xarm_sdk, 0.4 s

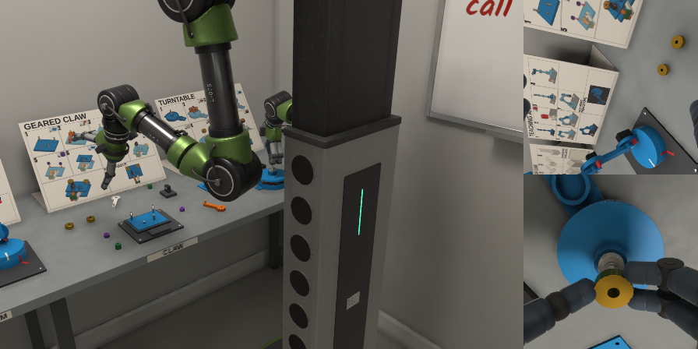R 409 -266 83, 0 1 -100, -90 43 1, 19, tips 0 -18 129, 12 17 130, -12 18 131. L 464 341 232, 80 21 -56, -54 -14 -83, 126, tips 0 75 145, 12 -74 147, -12 -74 147. Base. Camera -733 751 692, 70 -59 -39, -65 -76 -1
right.set_servo_cartesian([409.3, -265.6, 83.2, 179.6, 0.2, -115.3])
right.set_gripper_position(127)
right.move_thumb(0.0, -18.3, 128.9)
right.move_index(11.5, 17.2, 129.9)
right.move_middle(-11.5, 18.2, 130.5)
left.set_servo_cartesian([464.1, 341.1, 231.9, -123.9, 0.0, -75.2])
left.set_gripper_position(850)
left.move_thumb(0.0, 75.2, 145.4)
left.move_index(11.5, -74.1, 146.5)
left.move_middle(-11.5, -74.1, 146.5)
base.move(0.0, 0.0, 0.0)

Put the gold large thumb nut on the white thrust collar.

right.set_servo_cartesian([410.3, -266.7, 80.6, 180.0, -0.1, -115.3])
right.set_gripper_position(30)
right.move_thumb(0.0, -13.3, 126.0)
right.move_index(11.5, 12.7, 128.1)
right.move_middle(-11.5, 12.4, 127.7)
left.set_servo_cartesian([463.9, 341.3, 231.9, -123.9, 0.0, -75.2])
base.move(-0.2, 0.0, 0.0)
